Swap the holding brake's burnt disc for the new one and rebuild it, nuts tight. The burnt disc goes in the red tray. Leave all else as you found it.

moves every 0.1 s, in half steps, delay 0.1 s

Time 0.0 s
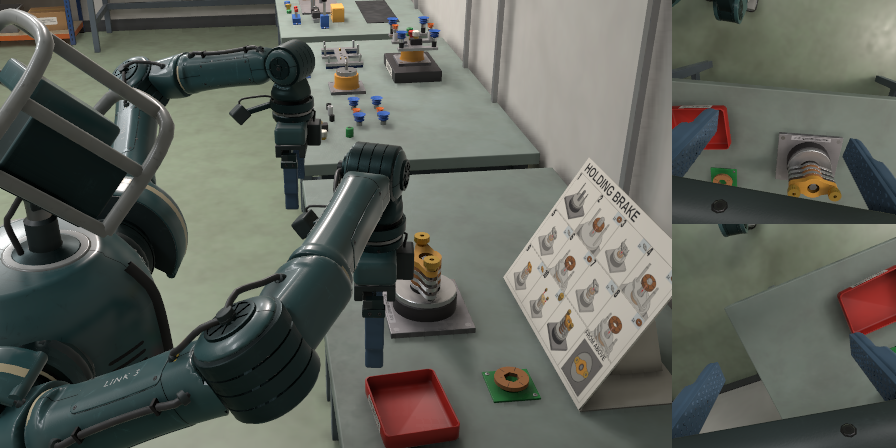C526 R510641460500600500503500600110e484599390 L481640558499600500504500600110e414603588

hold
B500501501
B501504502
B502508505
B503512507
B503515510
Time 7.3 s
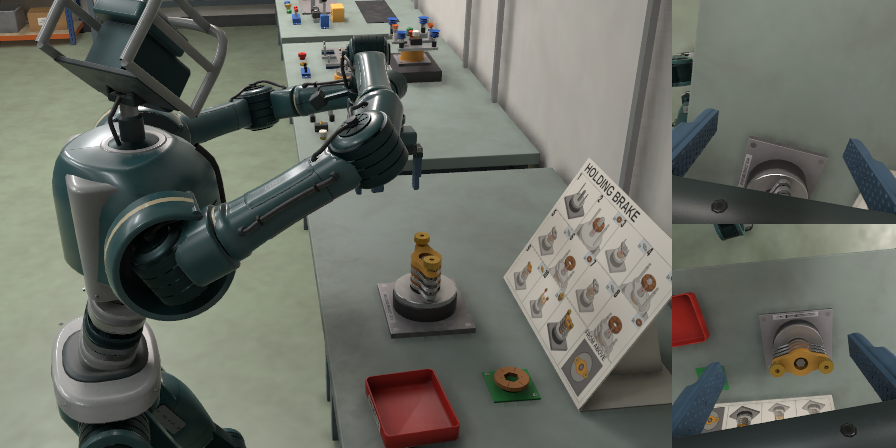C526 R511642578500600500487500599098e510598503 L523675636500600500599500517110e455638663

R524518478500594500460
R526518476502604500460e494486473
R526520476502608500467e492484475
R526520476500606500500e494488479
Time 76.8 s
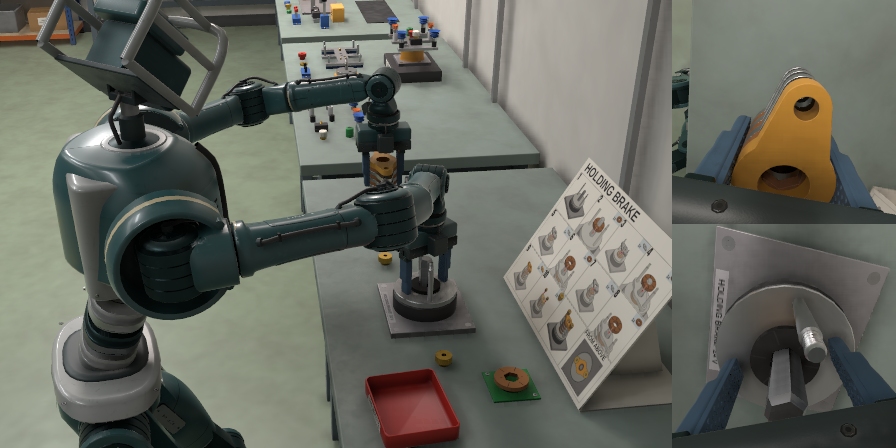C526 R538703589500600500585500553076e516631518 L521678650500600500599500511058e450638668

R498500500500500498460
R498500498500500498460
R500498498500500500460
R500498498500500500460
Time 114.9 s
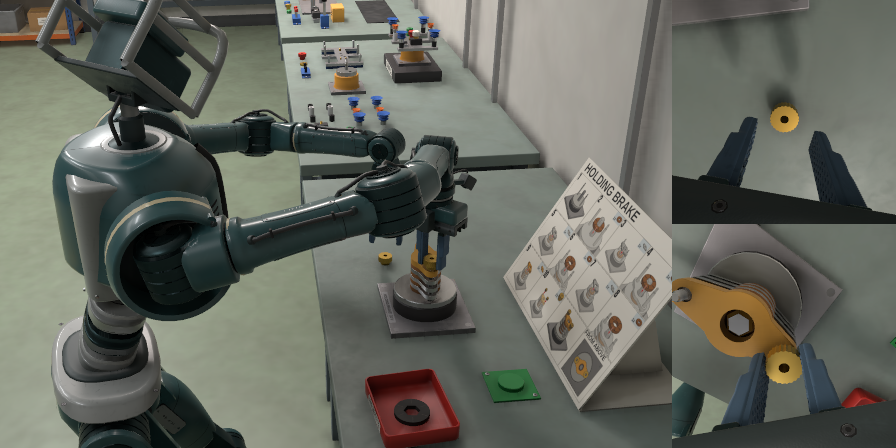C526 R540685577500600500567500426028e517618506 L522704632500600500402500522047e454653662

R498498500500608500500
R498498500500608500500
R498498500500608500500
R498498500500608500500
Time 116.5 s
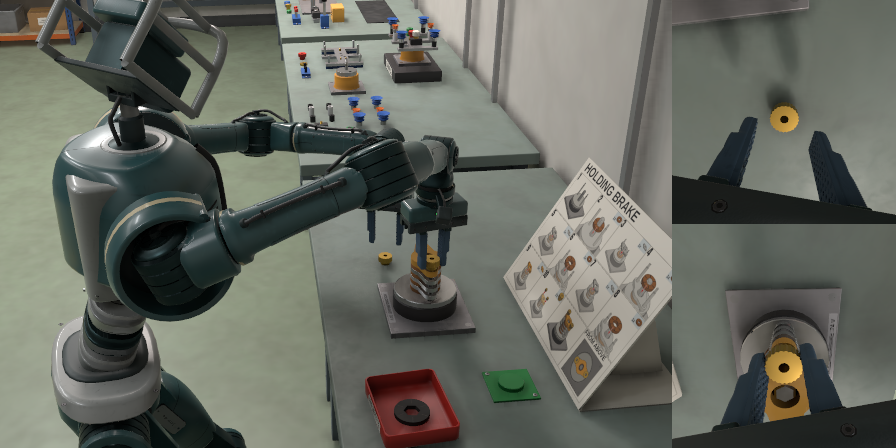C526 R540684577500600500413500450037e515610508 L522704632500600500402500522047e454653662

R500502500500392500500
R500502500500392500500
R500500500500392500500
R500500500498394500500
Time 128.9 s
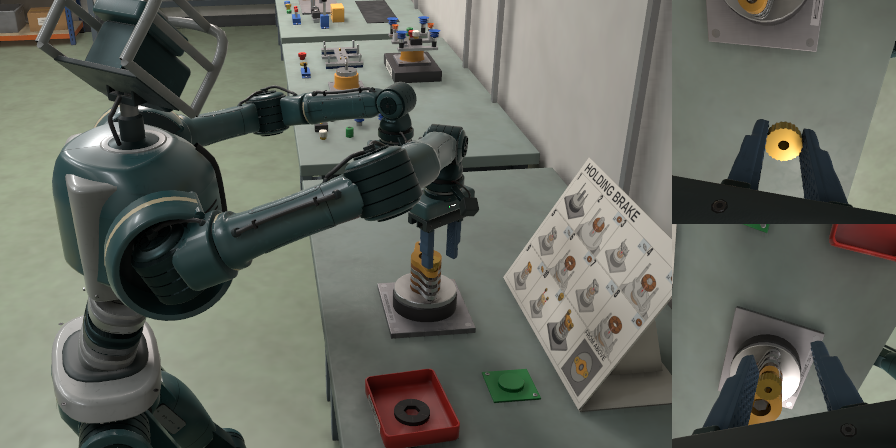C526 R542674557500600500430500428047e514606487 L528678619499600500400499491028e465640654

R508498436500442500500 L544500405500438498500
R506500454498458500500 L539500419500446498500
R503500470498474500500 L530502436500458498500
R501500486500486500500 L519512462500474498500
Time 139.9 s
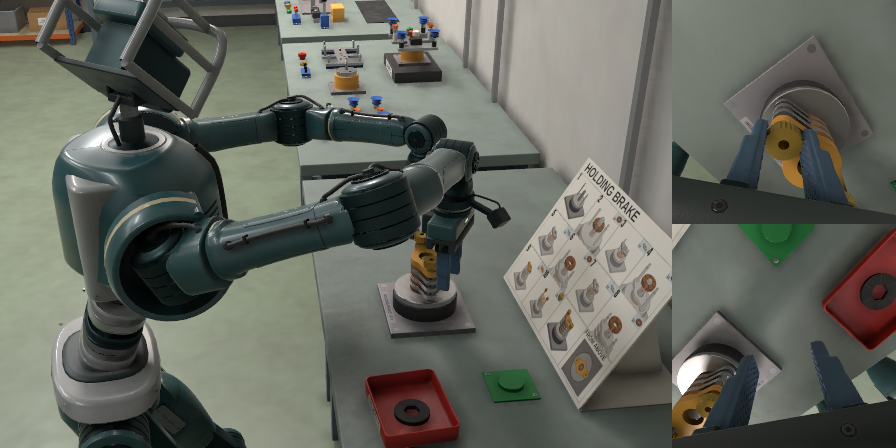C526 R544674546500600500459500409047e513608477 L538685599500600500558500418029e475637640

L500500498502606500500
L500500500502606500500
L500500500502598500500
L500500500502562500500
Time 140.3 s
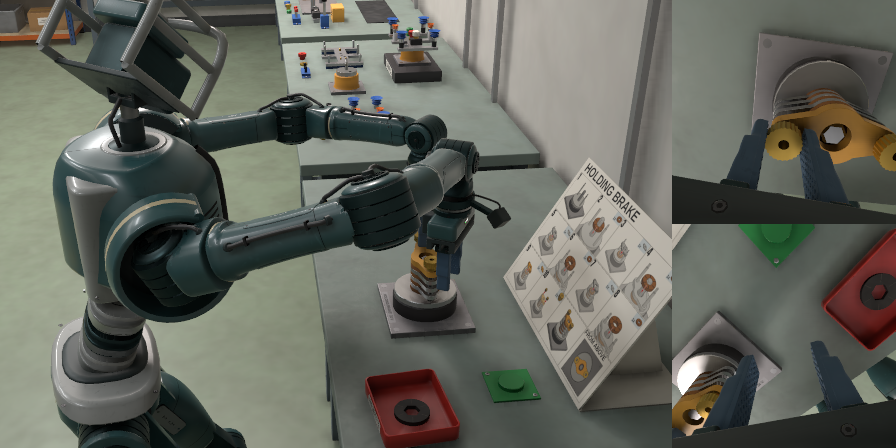C526 R544674546500600500459500409047e513608477 L538685599500600500482500402029e475637639

L500500500500524500500
hold
hold
L500500500500454500510e500496500
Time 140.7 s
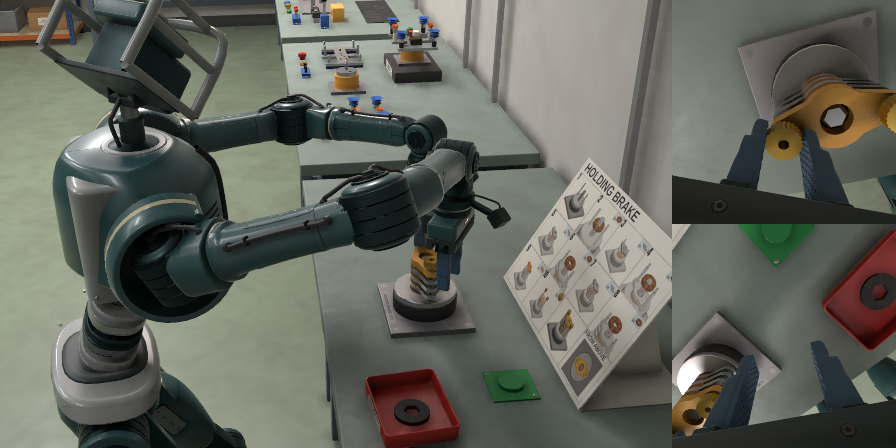C526 R544674546500600500459501409047e513608477 L538685599500600500464499407029e475637639

L500500500500410500508
L500500500500394500500
L500500500500394500500e500500500
L500500500500392500500
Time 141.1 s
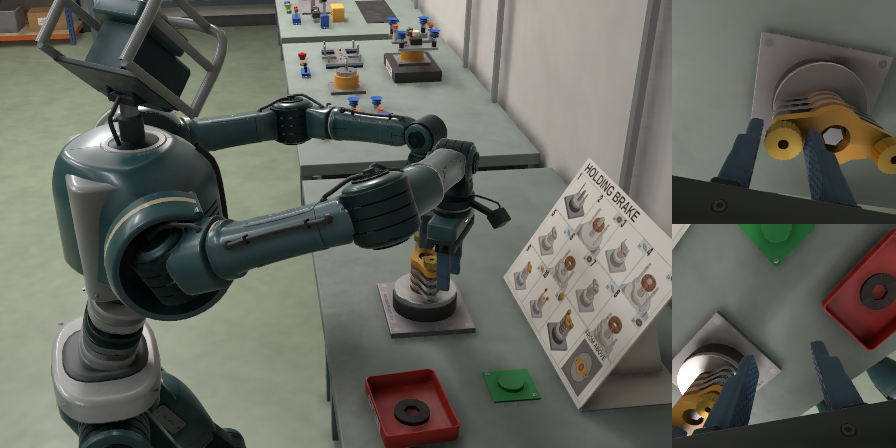C526 R544674546500600500459500409047e513607477 L538686599500600500525500403037e475637639

L500500500500392498500
L500500500500394500500
L500500502500392500500e500498500
L500500500500394500500
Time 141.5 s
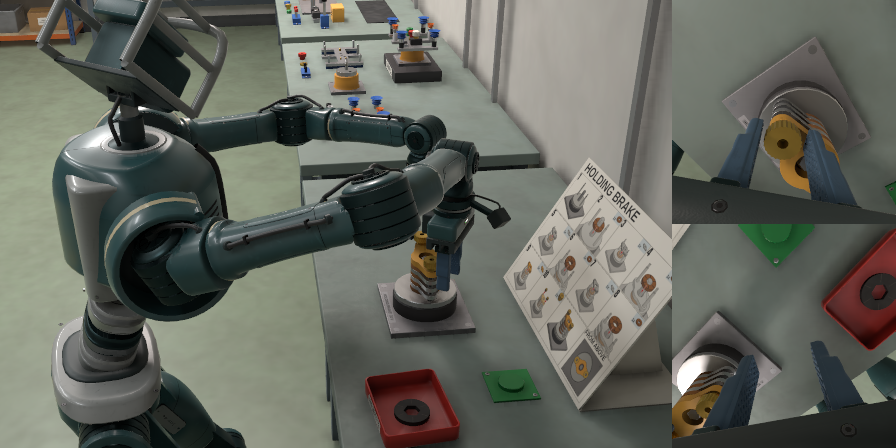C526 R544674546500600500459500409047e513607477 L538685599500600500588500452037e475638639

L500498500498394500500
L500500500498392500500
L500500500500394500500e500498500
L500500500500394500500
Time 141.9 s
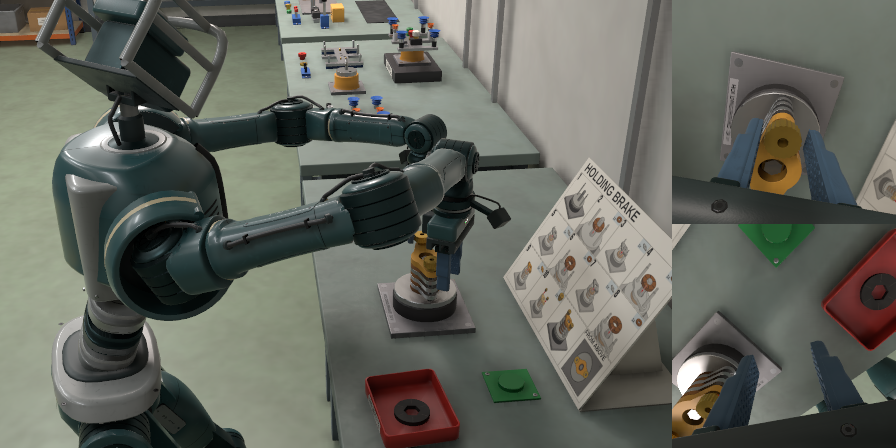C526 R544674546500600500459500409047e513607477 L538685599500600500596500529037e475638639

L500500500500392500500
L500500500500392500500
L500500500500394500500
L500500500498394498500e500502502
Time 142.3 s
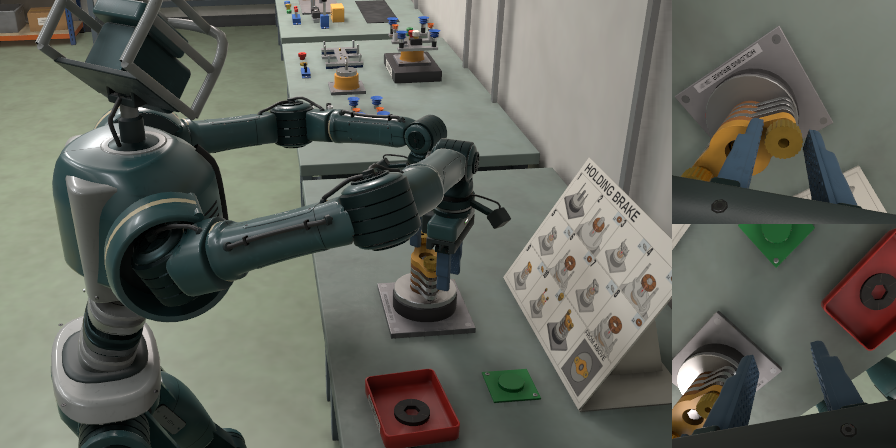C526 R544674546500600500459501409047e513607477 L538685599500600500545500589037e475639639

L500502500498394498500
L500500500500394500500
L498500498500392500500
L500500500498392500500e500502500
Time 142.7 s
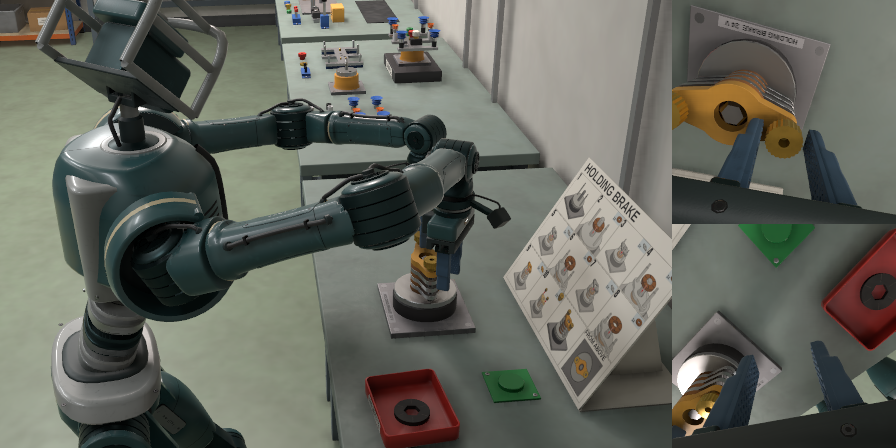C526 R544674546500600500459501409047e513607477 L538685599500600501467500594037e475641639

L500500500498394500500
L500500500500394500500
L500502500500394500500
L500500500498392498500e500504502
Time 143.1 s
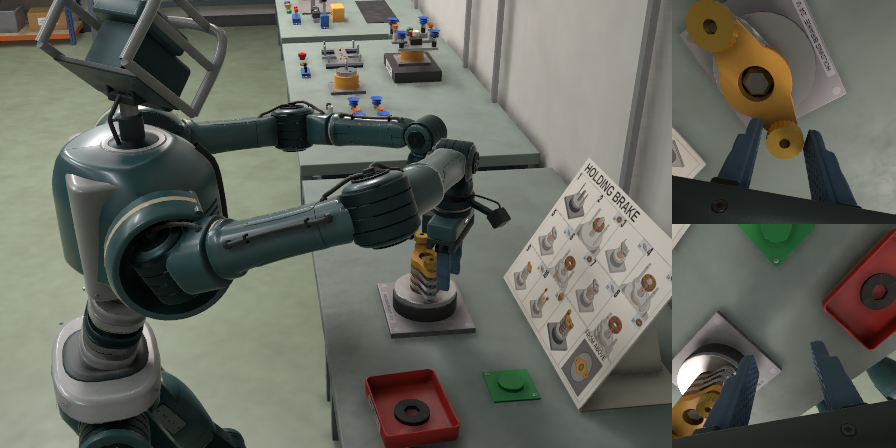C526 R544674546500600500459500409047e513607477 L538685599500600500409500542037e476642638

L500500500498394498500
L500498500500394500500
L500500500500408500463e500504498
L500500500500482500500
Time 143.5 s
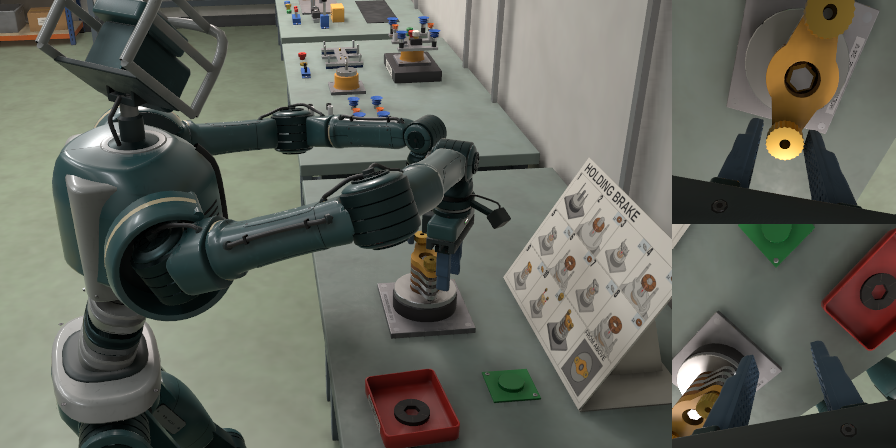C526 R544674546500600500459500409047e513607477 L538685599500600500406500465037e476643638

L500500502500562500500
L500500502500600500500
L500500502500608500500e500490504
L502500502502606500500
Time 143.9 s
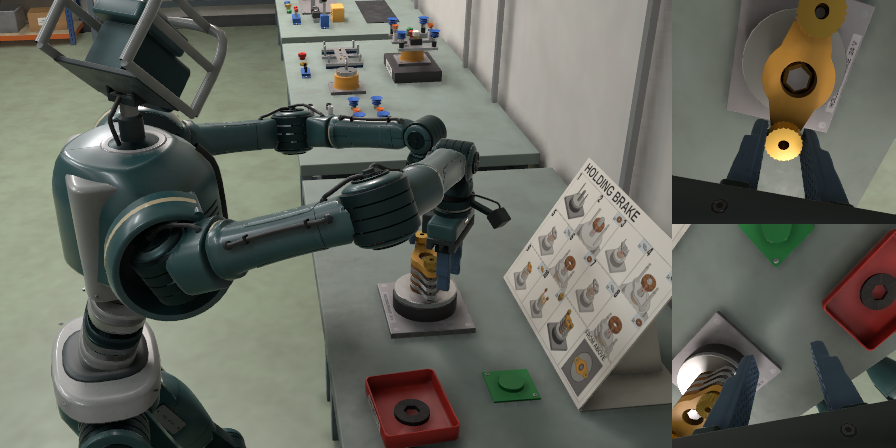C526 R544674546500600500459501409047e513607477 L538685599500600500400500508029e475642639

L502500502502606500500
L502500502502608500500
L502500502502606500500e502488500
L502500500502606500500
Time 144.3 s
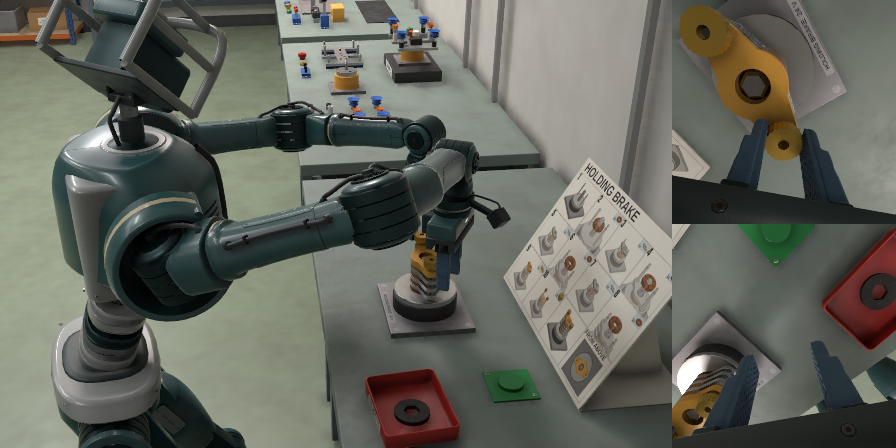C526 R544674546500600500459501409047e513607477 L538686599500600500436500577029e475640639

L504500500502606500500
L504500500502606500500
L504500500502606500500
L504500500502608500500e500488500
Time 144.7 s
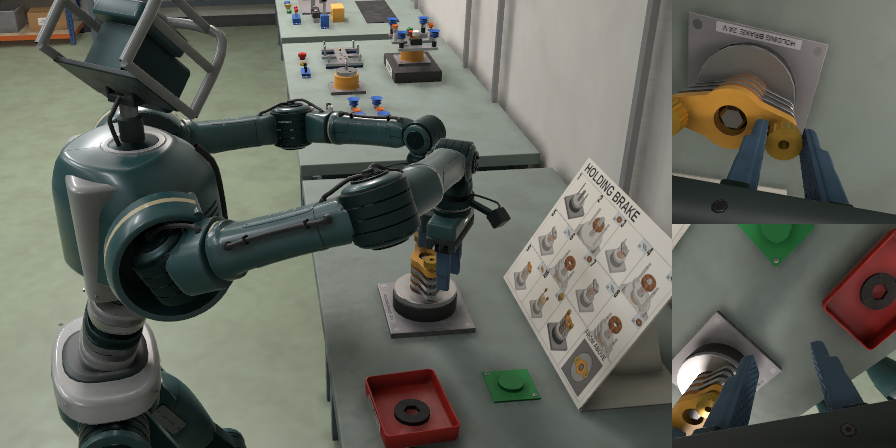C526 R544674546500600500459501409047e513607477 L538686599500600500511500599029e475640639

L504500500502608500500
L502500498502608500500
L502500498500608498500
L502500498500608498500
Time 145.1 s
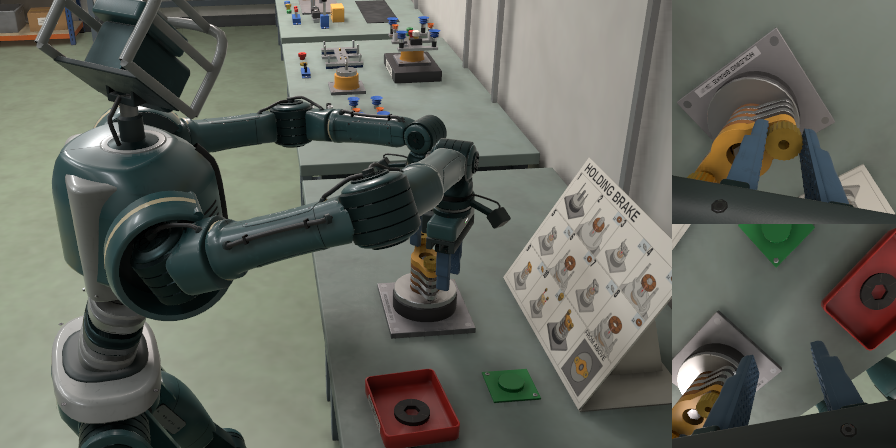C526 R544674546500600500459500409047e513607477 L538686599499600500579500561029e475639640

L502500498500608500500
L502500498502606500500e500494498
L502500498502608500500
L502500498500608500500
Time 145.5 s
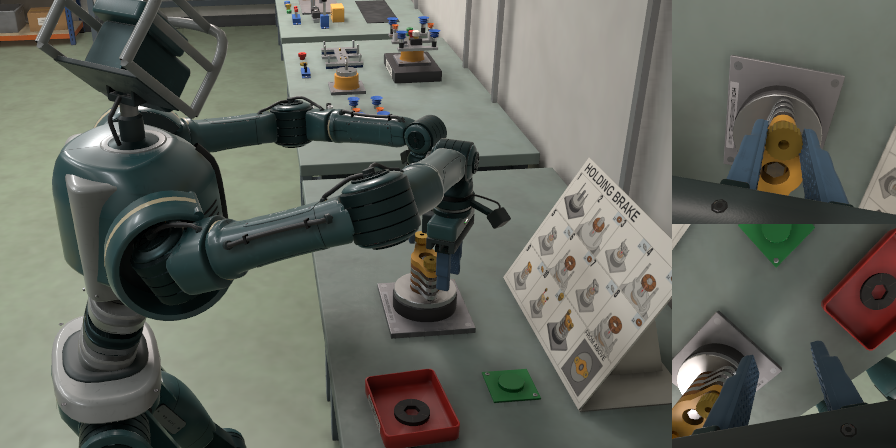C526 R544674546500600500459500409047e513607477 L538686599500600500599500486029e475638639

L502500498500608500500
L500500498500608500500e500492502
L500500498500606500500
L500500498500606500500
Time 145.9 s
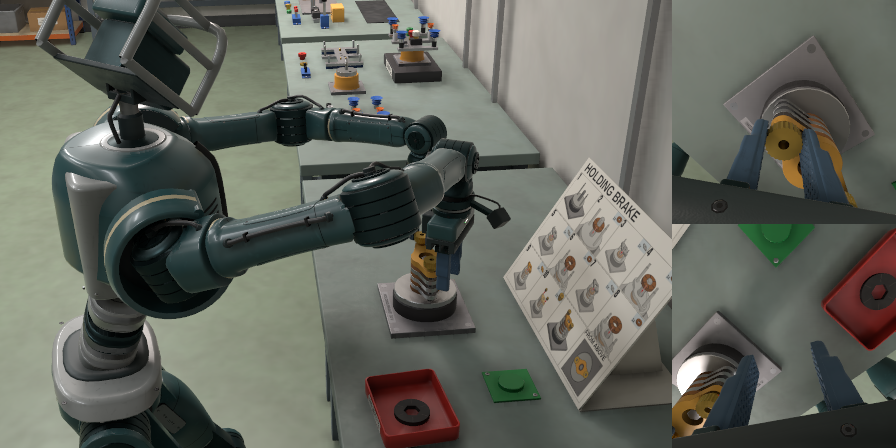C526 R544674546500600500459500409047e513607477 L538686599500600500558500418029e475637640

L500500498500606500500
L500500500502608500500
L500500500502600500500e502494498
L500500500502562500500
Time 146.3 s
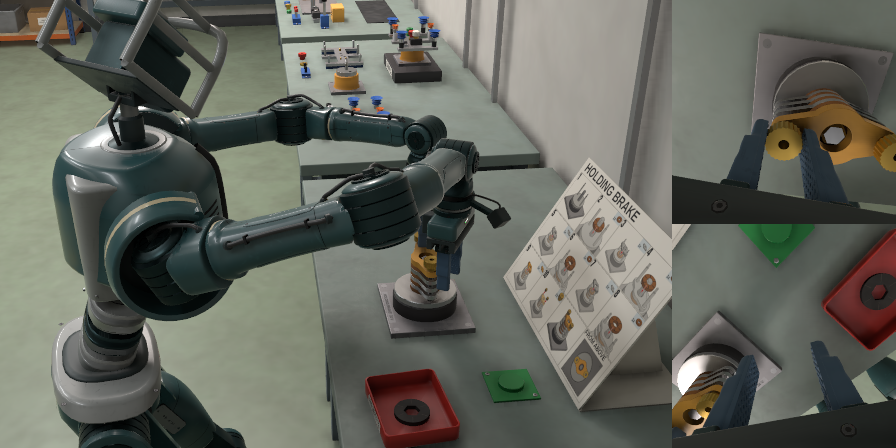C526 R544674546500600500459501409047e513607477 L538686599500600500482500402029e475637640

L500500500500522500500
hold
hold
L500500500500454500510
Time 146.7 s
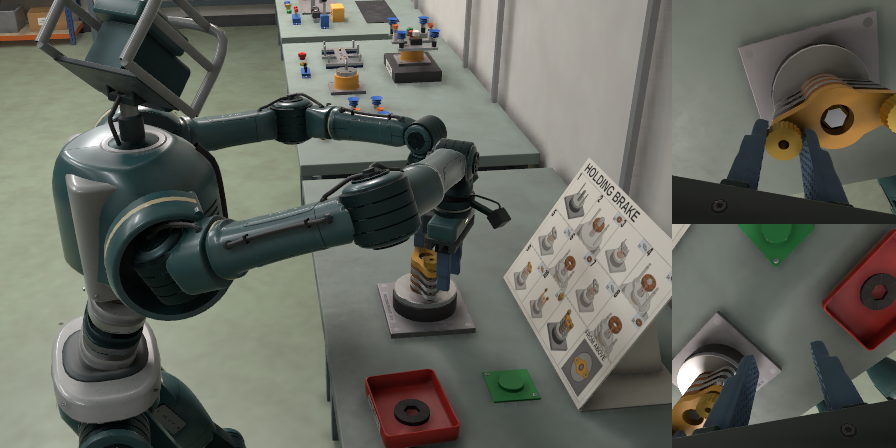C526 R544674546500600500459500409047e513607477 L538686599500600500464500407029e475637640

L500500500500410500508
L500500500500394500500e500498500
L500500500500394500500
L500498500500394500500
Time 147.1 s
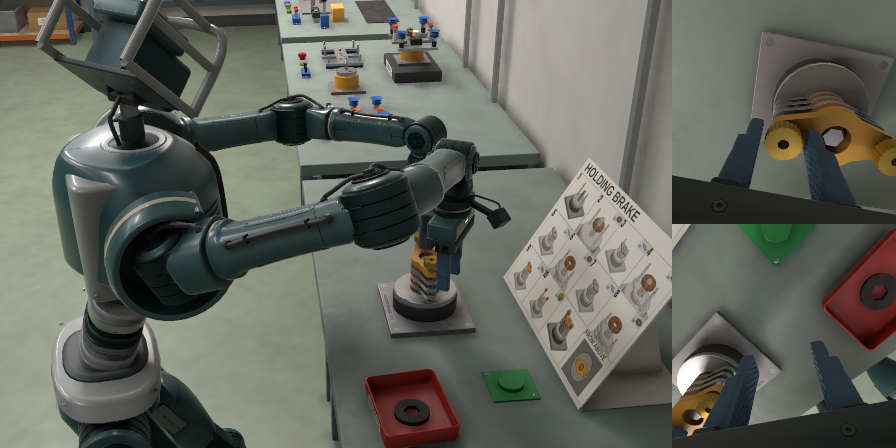C526 R544674546500600500459500409047e513608477 L538686599500600500526500403037e475637639

L500500500498392500500
L500502500500394500500e498498502
L500500500500394500500
L500498500500394498500
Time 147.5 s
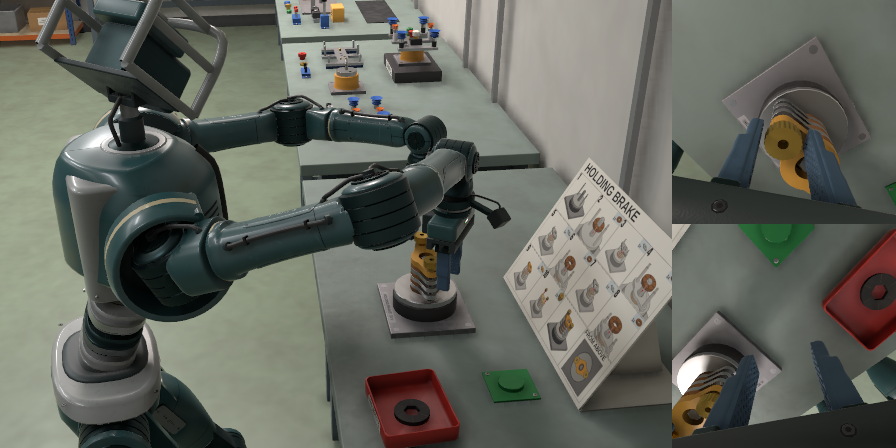C526 R544674546500600500459500409047e513608477 L538686599500600500587500451037e475637639

L500500500498392500500
L500500500498394500500
L500500500500392500500e500502498
L500500500500394500500
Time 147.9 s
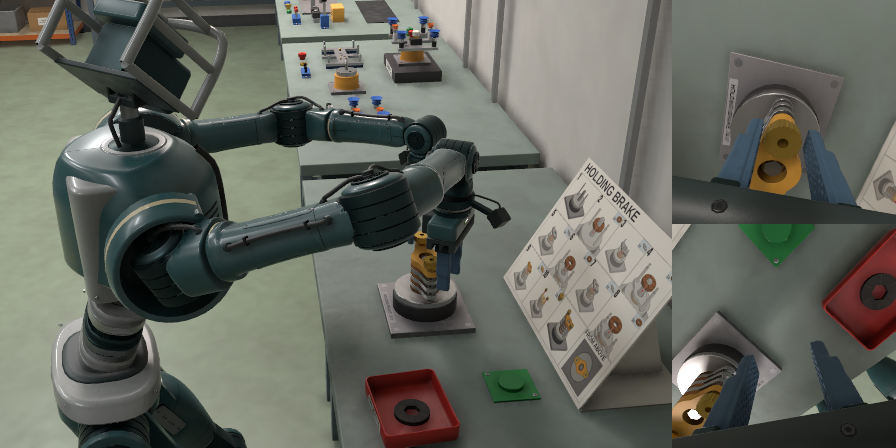C526 R544674546500600500459501409047e513607477 L538686599500600500596500529037e475639639

L500500500500394500500
L500502500498394500500e500500502
L500500500498392500500
L500498500500394500500
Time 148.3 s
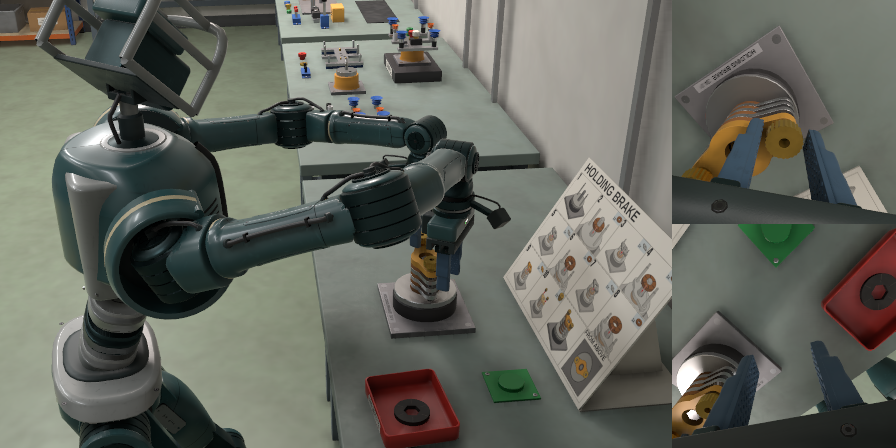C526 R544674546500600500459500409047e513608477 L538686599500600500545500589037e475639639

L500498500500394500500
L500502500500394500500
L500502500498394500500e500502500
L500500500498394500500
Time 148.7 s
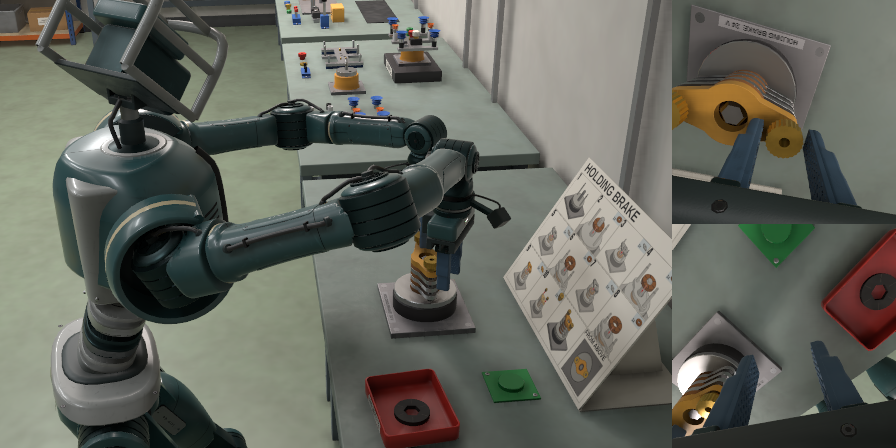C526 R544674546500600500459501409047e513608477 L538686599500600500467500595037e475640639

L500500500500392498500
L500502500500394500500
L500500500498394500500e500504500
L500500500500394500500
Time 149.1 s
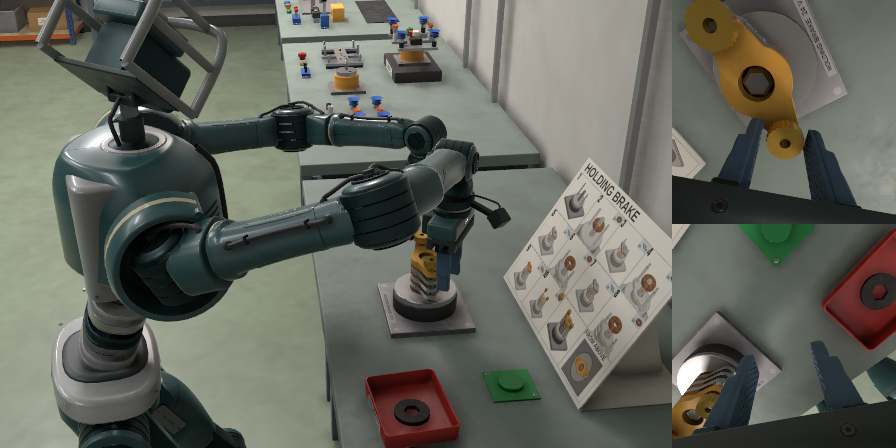C526 R544674546500600500459500409047e513607477 L538686599500600500409500542037e475641639

L500498500500392500500
L500500498500394500500
L500500500500408498463e500504500
L500500500500482498500
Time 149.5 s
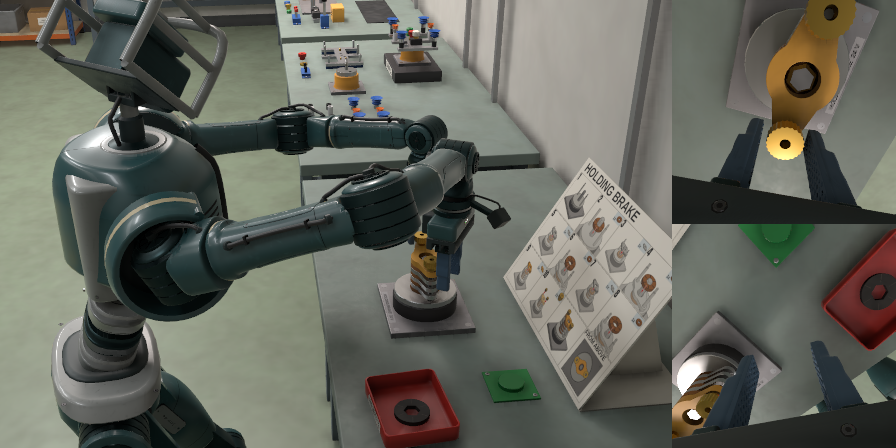C526 R544674546500600500459500409047e513607477 L538686599499600500406499465036e476643638

L500500502500562500500
L500500502500600500500e500492504
L500500502500608500500
L502500502502608500500
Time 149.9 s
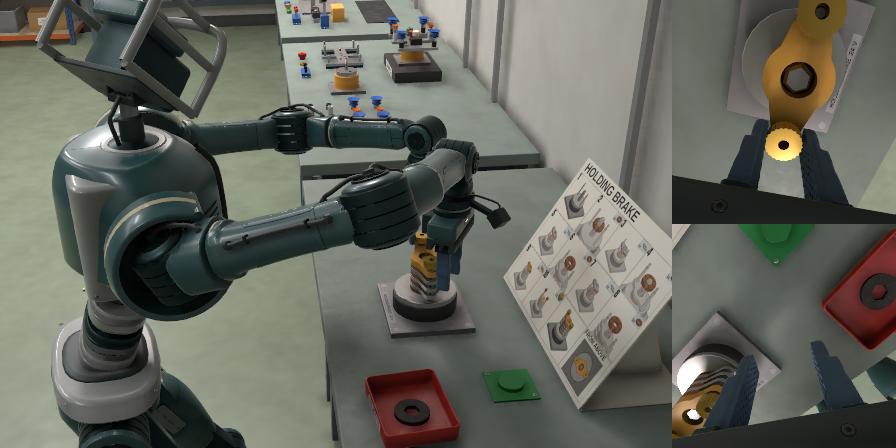C526 R544674546500600500459500409047e513607477 L538686599500600500400500507028e475642639

L502500502502608500500
L502500502502606500500e502486500
L502500500500606500500
L502500500500608500500
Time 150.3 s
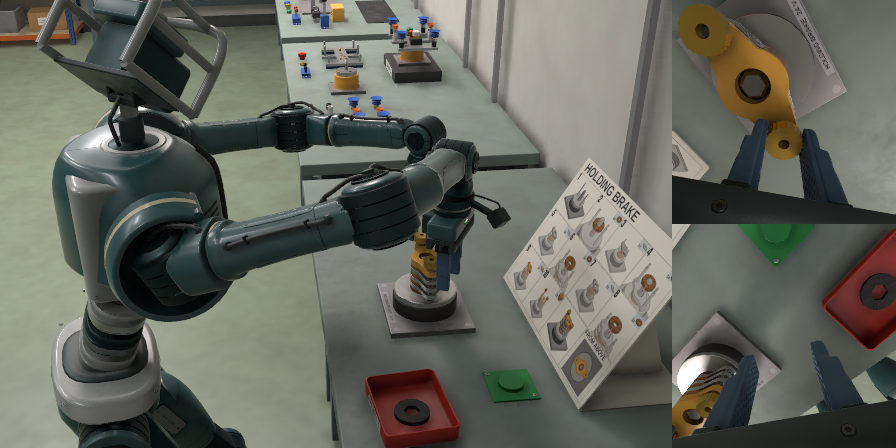C526 R544674546500600500459501409047e513607477 L538686599500600500436500577028e475640639

L502500500502608500500
L502500500502608500500
L502500500502606500500
L502500500502606500500e500492500
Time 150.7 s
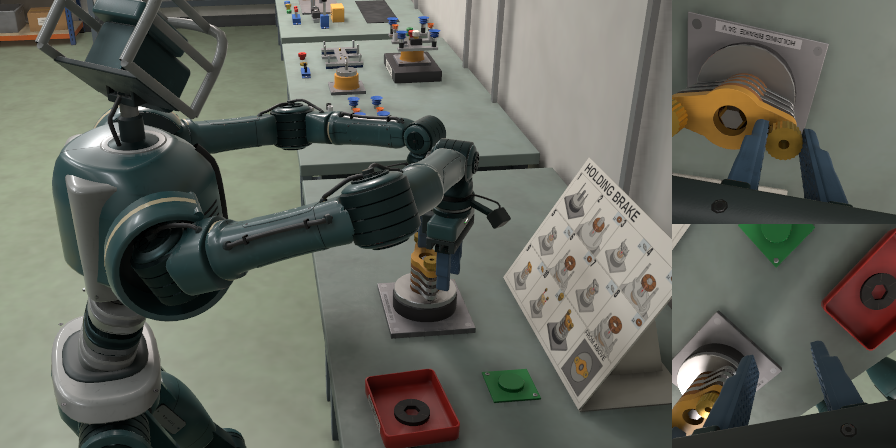C526 R544674546500600500459500409047e513607477 L538686599500600500511500599028e475640639

L502500500502608500500
L502500500502606500500
L502500498502606500500e500494498
L502500498502608498500
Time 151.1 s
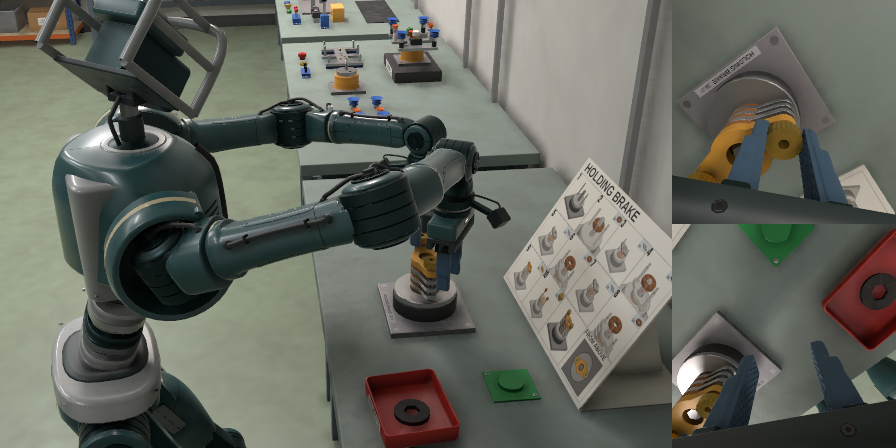C526 R544674546500600500459500409047e513607477 L538686599500600500579500561028e475639639

L502500498500606498500
L502500498500608500500
L502500498500608500500e500490502
L502500498500608500500
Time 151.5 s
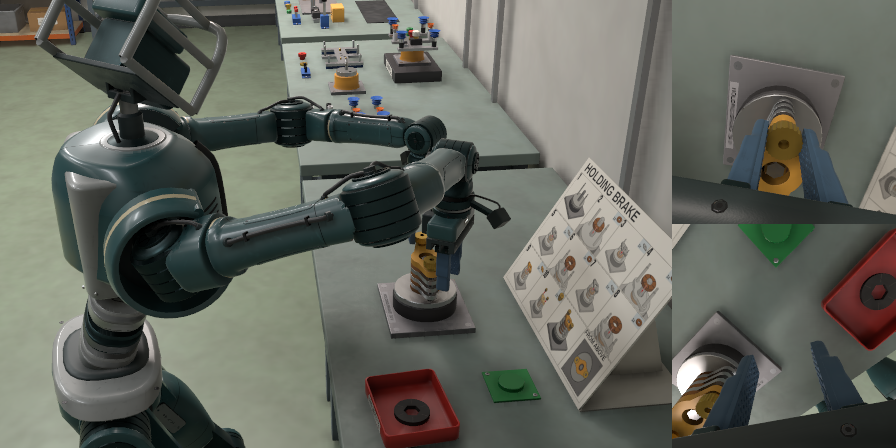C526 R544674546500600500459500409047e513607477 L538686599500600500599500485028e475638639

L502500498500608500500
L502500498500608500500
L500500498502608500500
L500500500502606500500e500492500
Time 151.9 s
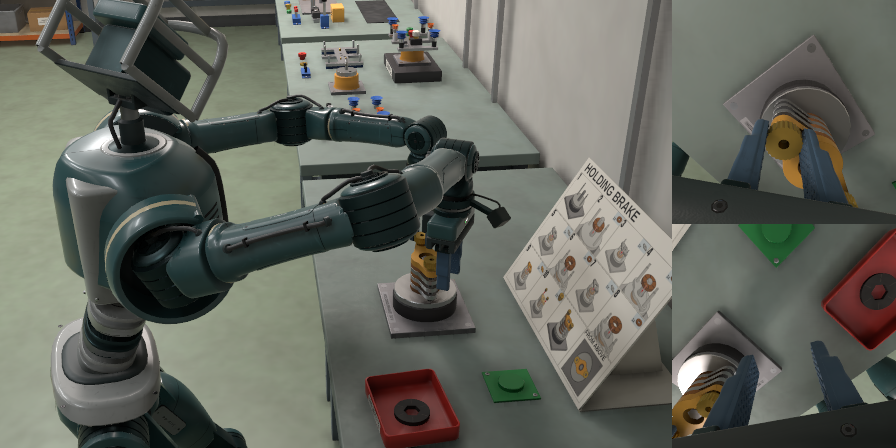C526 R544674546500600500459501409047e513608477 L538686599500600500558500418028e475638639

L500500500502606500500
L500500500502606500500
L500500500502600500500
L500500500502562500500
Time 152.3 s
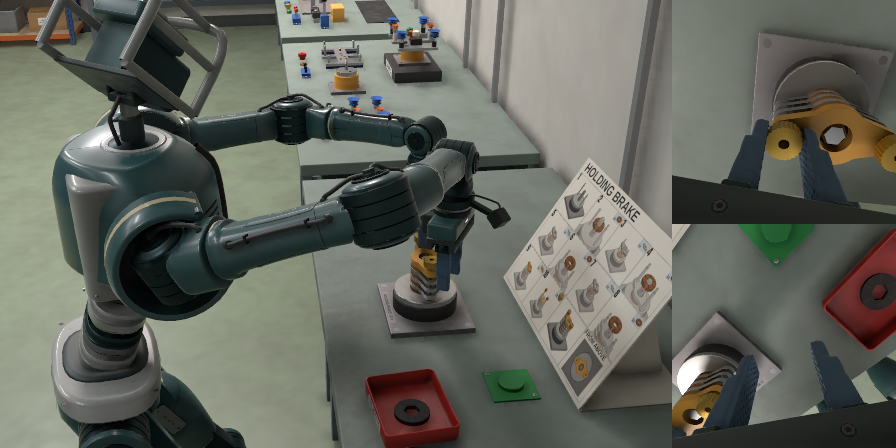C526 R544674546500600500459500409047e513607477 L538686599500600500482499402028e475637640

L500500500502522500500
hold
hold
L500500500500456500510e500492502
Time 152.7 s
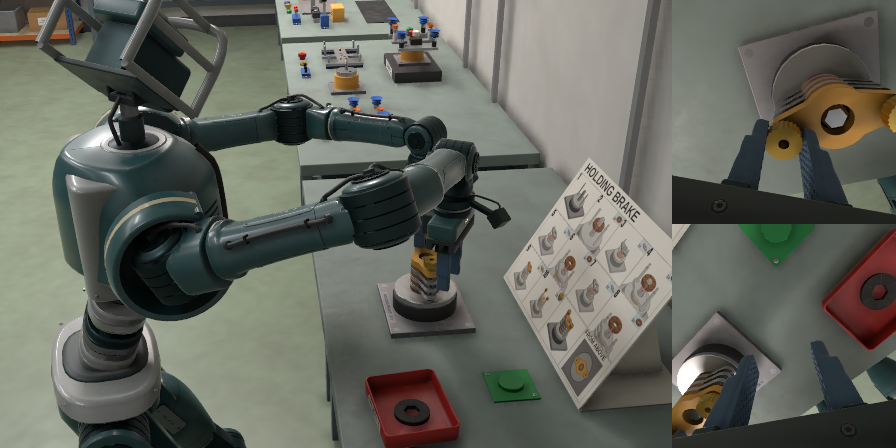C526 R544674546500600500459500409047e513607477 L538686599500600500465499406028e475637639

L500500500500412500509
L500500500500394500500
L500500500500392500500
L500500500500394500500
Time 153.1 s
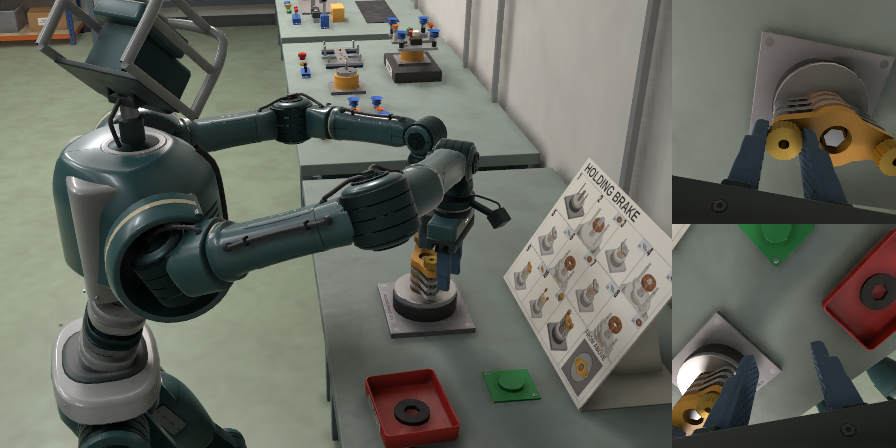C526 R544674546500600500459500409047e513608477 L538686599500600500526500403032e475637640

L500500500500392500500
L500500500500394498500e500496502
L500500500500392498500
L500500500500394500500
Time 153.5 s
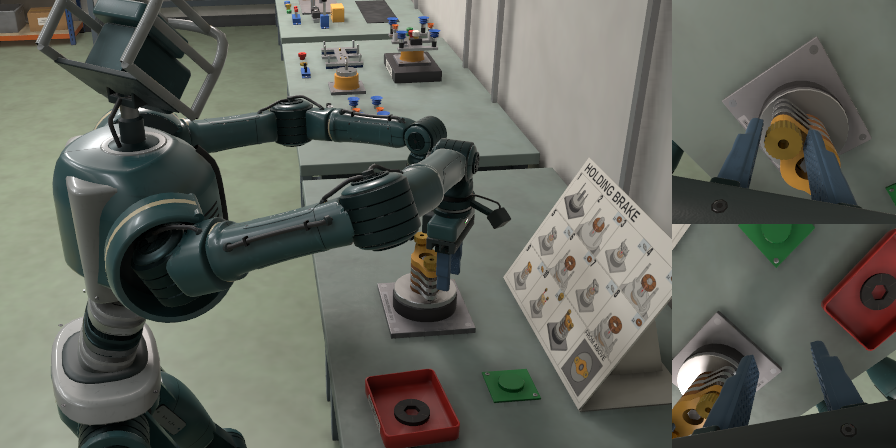C526 R544674546500600500459500409047e513608477 L538686599500600500588500452037e475637640

L500500500498394500500
L500500500498392500500
L500500500498394500500e500502500
L500500500500396500500
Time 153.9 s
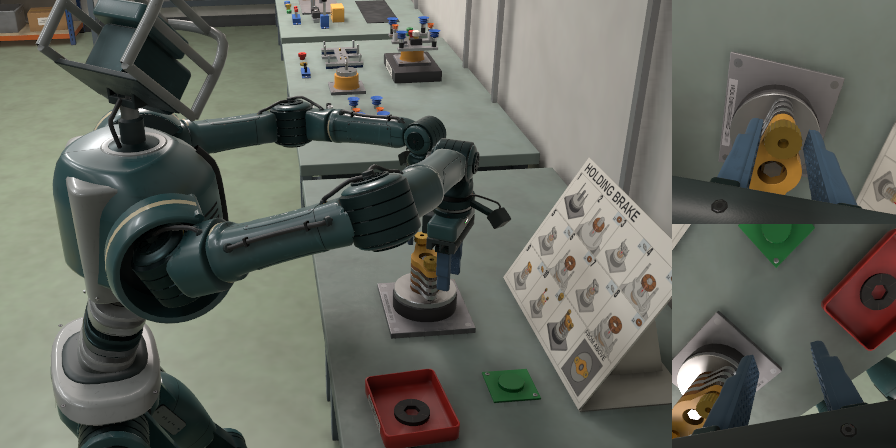C526 R544674546500600500459501409047e513608477 L538686599500600500596500530037e475639640

L500500500500394500500
L500502500500392500500e500502498
L500500500498392500500
L500500500498392500500
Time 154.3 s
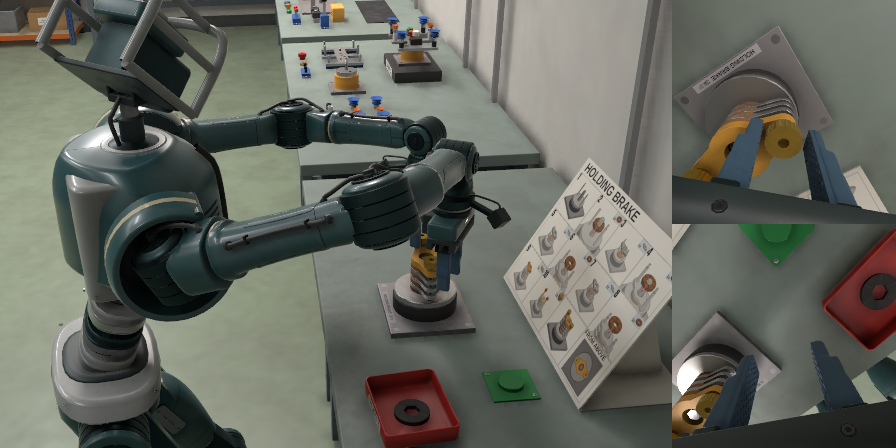C526 R544674546500600500459500409047e513606477 L538686599500600500545500589037e475639639

L500500500500392500500e500500500
L500500498500394500500
L500498500500394500500
L500500500498394500500
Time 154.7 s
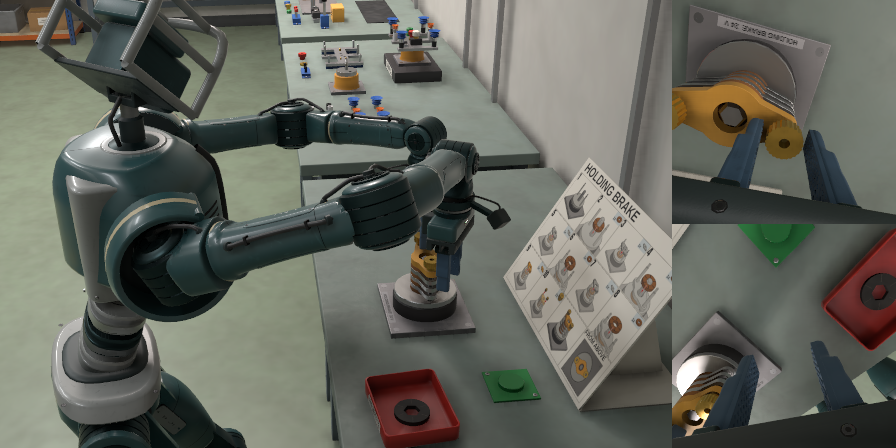C526 R544674546500600500459501409047e513608477 L538686599500600500467500594037e475640639

L500502500498394498500
L500500500500392498500e500504500
L500500500500394500500
L500500500500394500500
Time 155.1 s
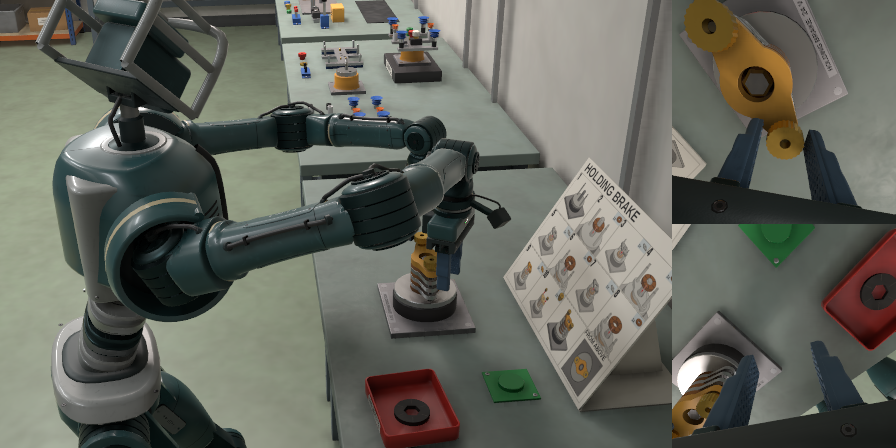C526 R544674546500600500459501409047e513607477 L538686599500600500409500542037e475641639

L500500500498394500500e500502500
L500500500498392500500
L500500500500408500463
L500500500500484500500
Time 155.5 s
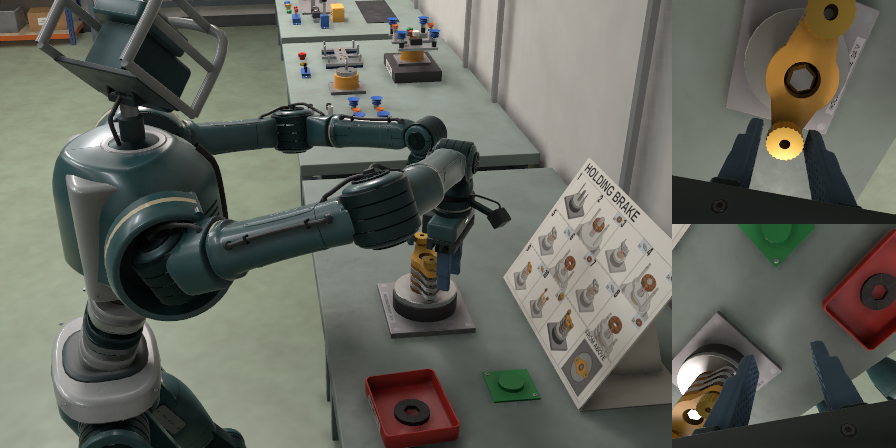C526 R544674546500600500459500409047e513607477 L538686599500600500406500465037e475643638

L500500500500562500500
L500500502500600500500e500488504
L502500502502608500500
L502500502502608500500
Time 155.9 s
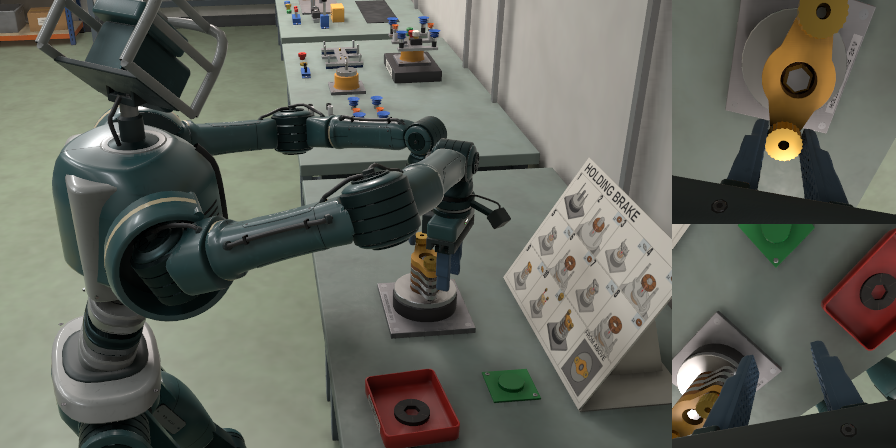C526 R544674546500600500459500409047e513607477 L538686599500600500400500508028e475641639

L502500500500606500500
L502500500500606500500
L502500500500608500500e500490502
L502500500500606500500
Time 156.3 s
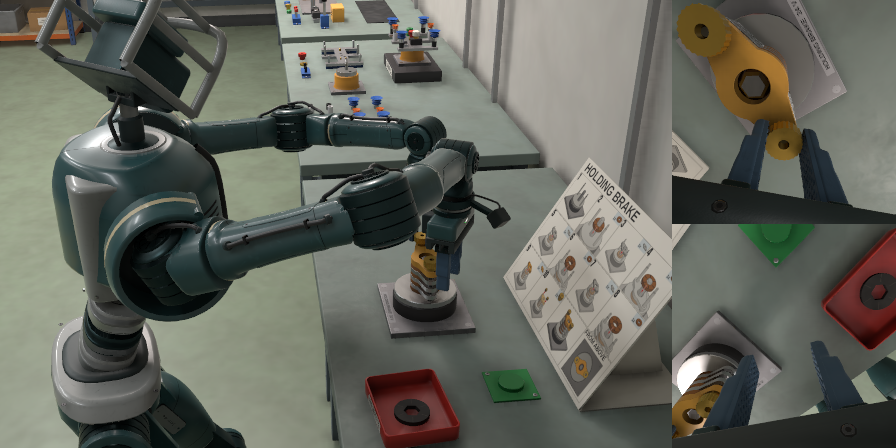C526 R544674546500600500459501409047e513607477 L538686599500600500436500577028e475640639

L502500500502606500500
L502500500502606500500
L502500500502608500500
L502500500502608500500e500492500
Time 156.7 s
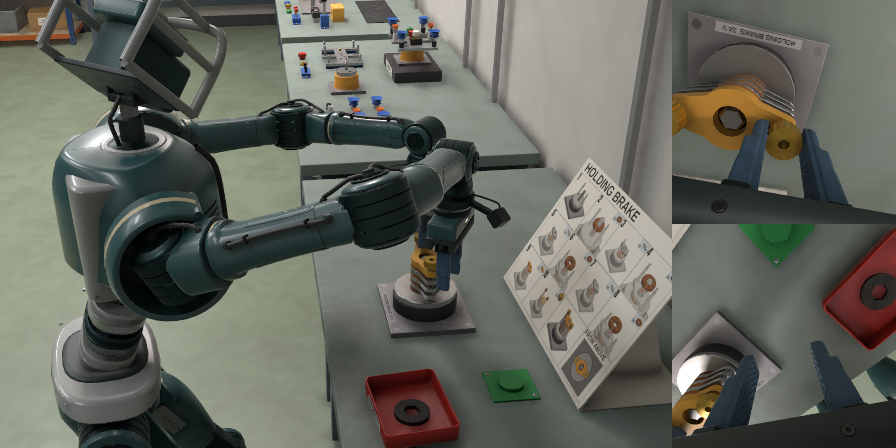C526 R544674546500600500459501409047e513607477 L538686599500600500511500599028e475640639

L502500500502606500500
L502500500502606500500
L502500498502606498500
L502500498500608498500e500492502
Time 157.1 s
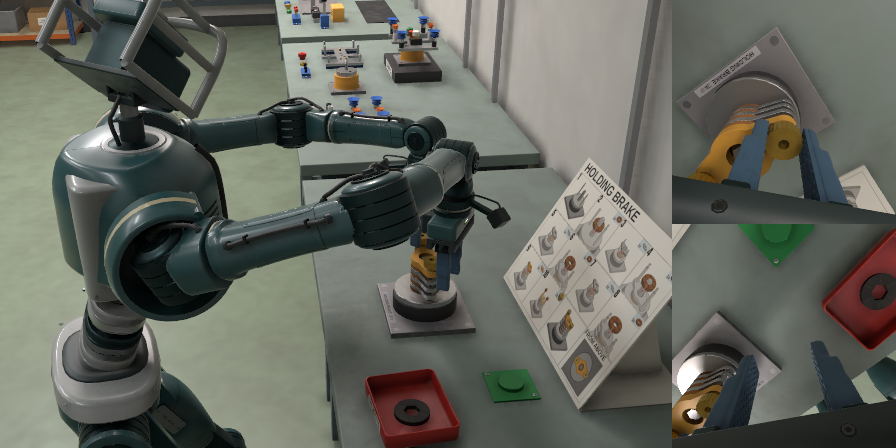C526 R544674546500600500459500409047e513607477 L538686599500600500579500561028e475639639

L502500498500608498500
L502500498500608498500
L502500498502608498500
L502500498502608498500
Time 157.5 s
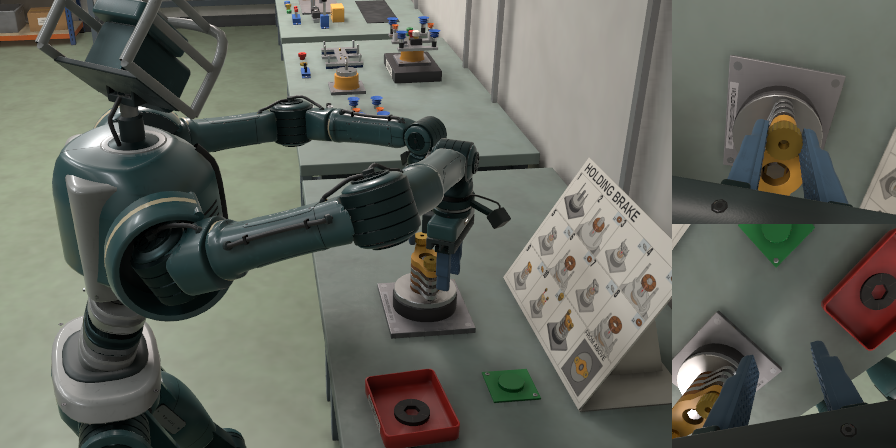C526 R544674546500600500459500409047e513607477 L538686599500600500599500486028e475638639

L502500498500608500500e500492500
L500500498500608500500
L500500498500608500500
L500500498502608500500
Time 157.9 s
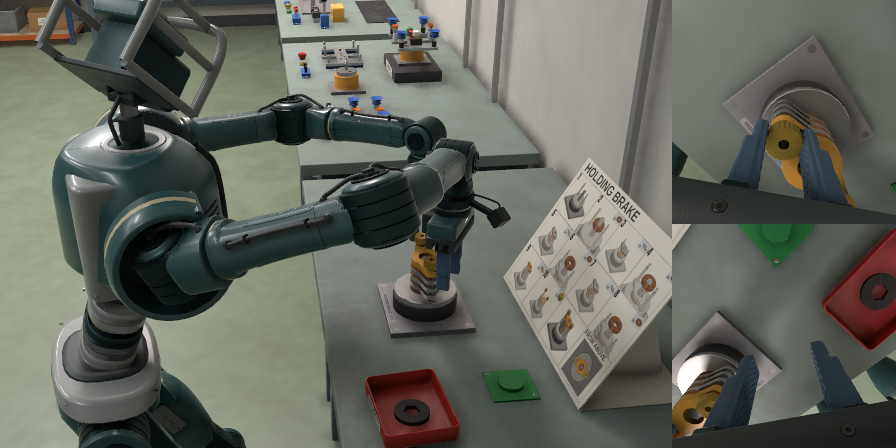C526 R544674546500600500459500409047e513607477 L538686599500600500559500419028e475637640

L500500500502608500500
L500500500502608500500e502494498
L500500500502604500500
L500500500502566500500
